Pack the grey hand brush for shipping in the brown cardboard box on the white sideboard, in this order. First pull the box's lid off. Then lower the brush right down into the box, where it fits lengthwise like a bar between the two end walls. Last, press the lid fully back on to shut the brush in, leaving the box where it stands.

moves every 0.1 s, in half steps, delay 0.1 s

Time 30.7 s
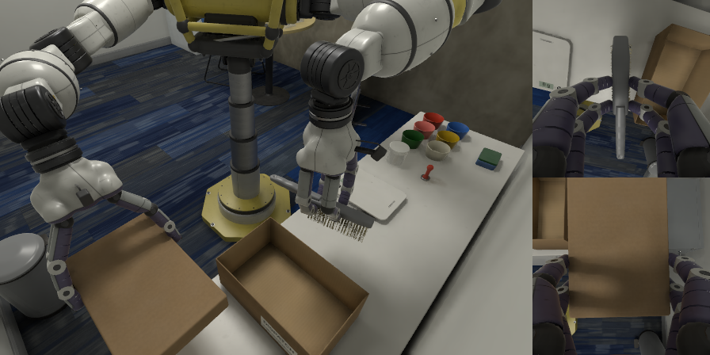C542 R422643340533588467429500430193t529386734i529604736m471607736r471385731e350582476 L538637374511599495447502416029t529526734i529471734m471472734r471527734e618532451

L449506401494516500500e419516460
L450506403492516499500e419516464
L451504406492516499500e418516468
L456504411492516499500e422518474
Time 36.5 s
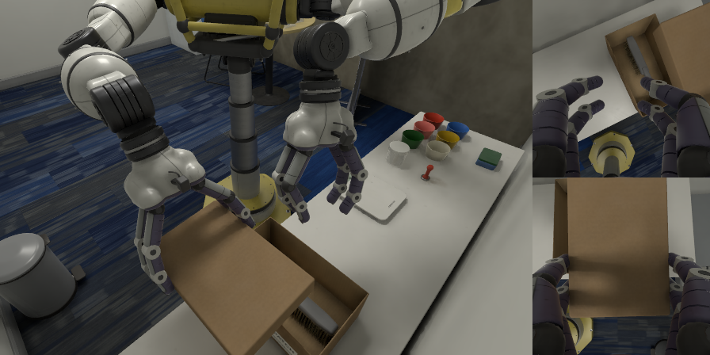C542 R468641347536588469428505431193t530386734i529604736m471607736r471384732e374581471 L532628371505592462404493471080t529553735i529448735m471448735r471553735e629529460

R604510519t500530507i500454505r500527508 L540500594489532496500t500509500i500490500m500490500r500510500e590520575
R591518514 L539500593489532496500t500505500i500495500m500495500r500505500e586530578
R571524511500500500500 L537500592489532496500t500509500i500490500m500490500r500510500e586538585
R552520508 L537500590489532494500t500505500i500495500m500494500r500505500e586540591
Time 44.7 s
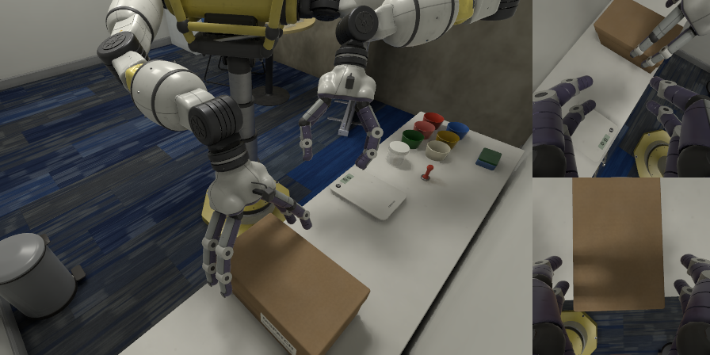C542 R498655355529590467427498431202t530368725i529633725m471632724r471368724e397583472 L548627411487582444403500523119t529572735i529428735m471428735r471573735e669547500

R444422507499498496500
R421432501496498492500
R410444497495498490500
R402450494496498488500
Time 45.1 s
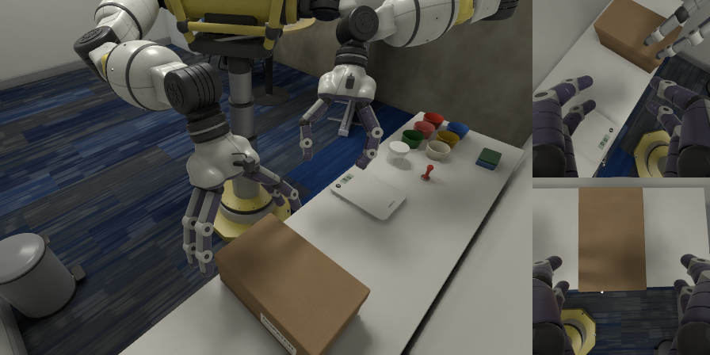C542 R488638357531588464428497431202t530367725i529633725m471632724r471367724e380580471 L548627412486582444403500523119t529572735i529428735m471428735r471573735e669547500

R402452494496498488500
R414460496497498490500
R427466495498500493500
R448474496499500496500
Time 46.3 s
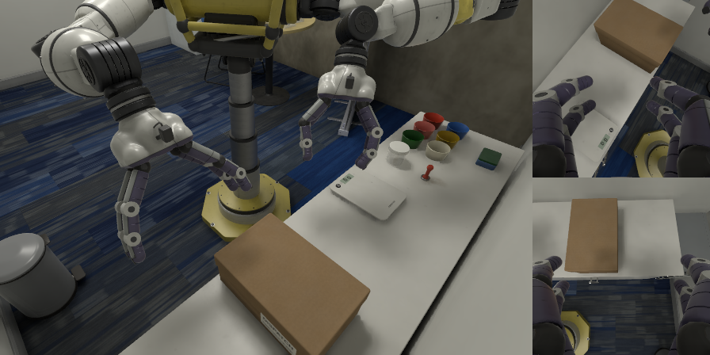C542 R461624355540582459428500430202t530367725i529633725m471633724r471367724e351582475 L548627412487582444403500523119t529572735i529428735m471428735r471573735e669547500

hold
hold
hold
hold
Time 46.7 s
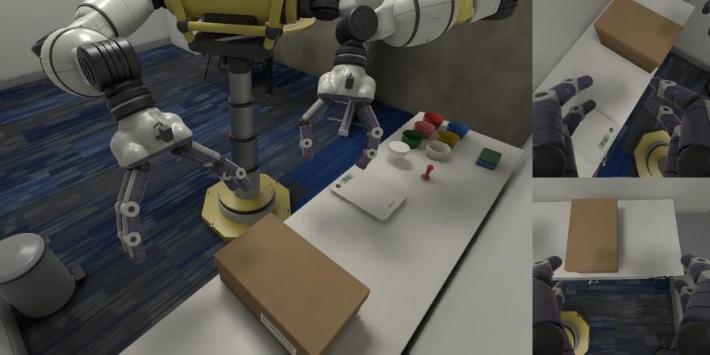C542 R461624355540582459428500430202t530367725i529633725m471633724r471367724e351582475 L548627412487582444403500523119t529572735i529428735m471428735r471573735e669547500

hold
hold
hold
hold
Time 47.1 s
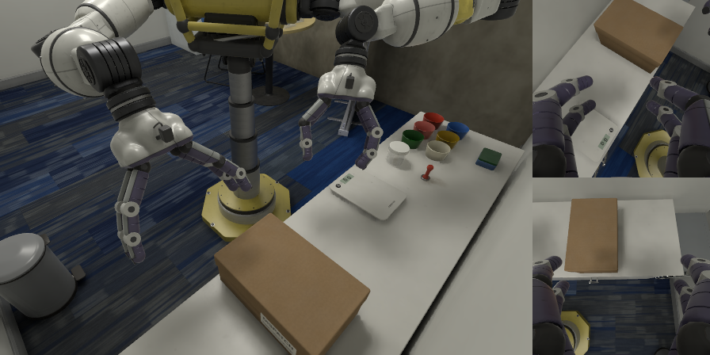C542 R461624355540582459428500430202t530367725i529633725m471633724r471367724e351582475 L548627412487582444403500523119t529572735i529428735m471428735r471573735e669547500

done
